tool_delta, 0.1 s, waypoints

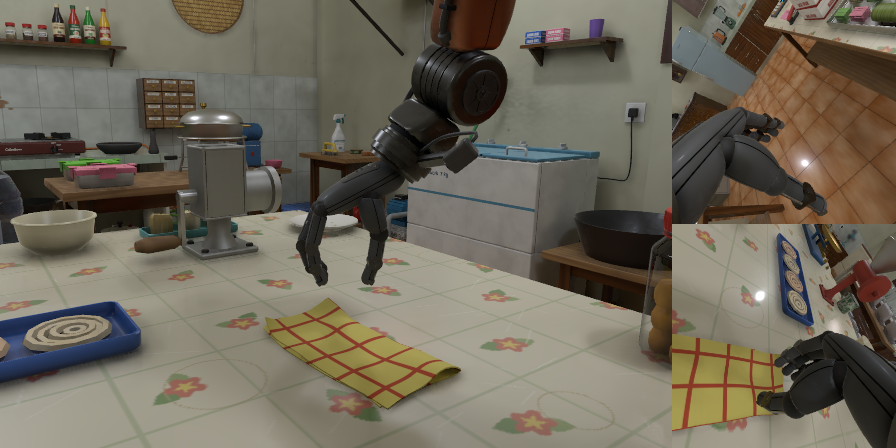R 10 162 520, -1 100 -3, -100 -1 1, 33, tips 13 17 105, 18 62 106, 3 62 105, -10 63 102. L -58 -10 -228, 0 100 0, 82 0 57, 81, tips 13 10 103, 18 -89 104, 3 -89 105, -11 -90 102. Camera 232, 0 21 98, 100 -1 0

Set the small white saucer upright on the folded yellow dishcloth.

R495499498509499518499t500500500i500500500m500500500r500500500 L500500500
